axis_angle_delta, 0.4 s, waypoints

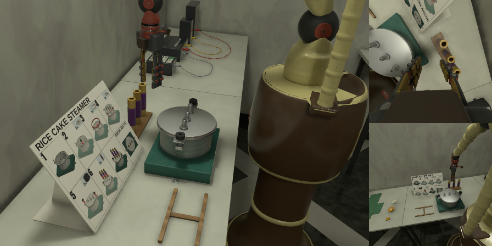R 577 132 247, 0 0 -100, 93 -36 0, 55. Base. Camera 141 1211 760, 22 -83 -51, -95 -30 6

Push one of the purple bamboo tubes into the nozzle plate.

position: 3.2 1.2 -0.3; rotation: 0.00 -0.01 1.00 17.3
base: 0.1 -0.1 0.0
